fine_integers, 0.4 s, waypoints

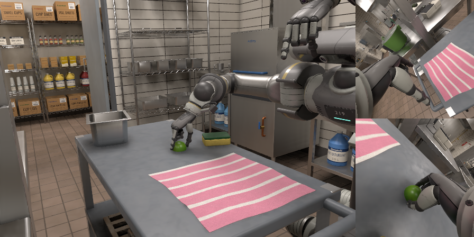R 618 -358 876, 0 0 -100, 100 -9 0, 22, tips 13 24 104, 13 81 106, 5 37 58, -8 34 52, -17 33 47. L 534 34 1180, 0 0 -100, -100 0 0, 61, tips 13 11 103, 13 -89 104, 5 -36 63, -8 -34 56, -18 -32 50. Camera 1069 449 1201, -46 -85 -24, -87 48 -4
61805,-35844,87637,-23240,-21133,18,2248,1286,2383,10374,1285,8107,10625,495,3676,5804,-824,3405,5243,-1740,3279,4738,53413,3373,118029,22225,-22201,-7,6056,1272,1062,10321,1292,-8895,10386,476,-3613,6309,-847,-3361,5564,-1801,-3224,5043

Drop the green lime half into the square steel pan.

61938,-35966,94609,-23248,-21144,0,789,1345,3214,10145,1295,7254,10816,495,3677,5483,-823,3404,5045,-1723,3281,4453,53395,3388,118038,22229,-22199,-12,6070,1261,1031,10331,1334,-8902,10424,478,-3612,6298,-851,-3377,5556,-1781,-3224,5040
